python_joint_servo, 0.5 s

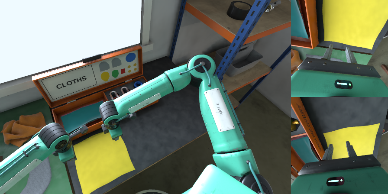R joints 108 16 -111 107 -80 70 -4, 505 4 99, 5 0 -100, -100 0 -5, 44. L joints 82 50 -82 120 84 -93 -20, 500 203 98, 5 0 -100, -100 0 -5, 43. Torso joints 556. Base. Camera 167 63 842, 51 -32 -80, -47 -88 6
right.servo_j([1.887, 0.283, -1.940, 1.866, -1.400, 1.222, -0.066])
right.gripper.move(0.044)
left.servo_j([1.431, 0.869, -1.426, 2.102, 1.461, -1.631, -0.347])
left.gripper.move(0.043)
torso.move(0.556)
base.move(0.000, 0.000, 0.000)

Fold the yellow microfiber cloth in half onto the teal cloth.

right.servo_j([1.821, 0.270, -1.980, 1.946, -1.465, 1.170, 0.033])
left.servo_j([1.344, 0.897, -1.466, 2.181, 1.408, -1.593, -0.291])
